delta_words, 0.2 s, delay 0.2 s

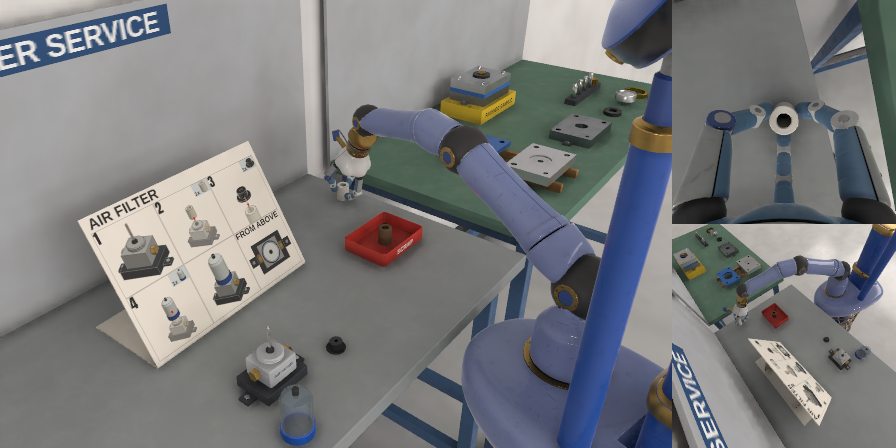R 8 786 1470, -23 91 35, 97 21 11, 28, tips 0 -22 147, 20 11 146, -19 11 146. Base. Camera 1699, -1 52 85, 100 2 0

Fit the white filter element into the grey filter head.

R right 1 up 9 near 11 tipaway 0 close 16t500513495i484490492m516492492 B500500500
